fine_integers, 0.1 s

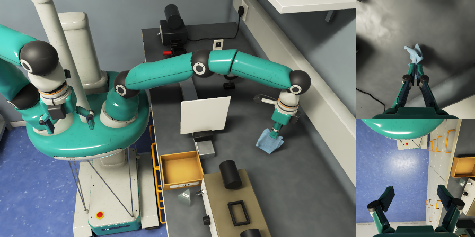R 368 51 269, 0 0 -100, 0 100 0, 96. L 346 702 101, 0 0 -100, -70 71 0, 3. Camera 872 263 823, -66 11 -74, 16 99 1
36790,5117,26880,0,-31412,-9,9597,34566,70193,10134,-11930,29053,-54,340

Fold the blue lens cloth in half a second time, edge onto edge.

36782,5104,26884,0,-31411,-2,9600,34900,71079,10554,-11312,29293,-31,538
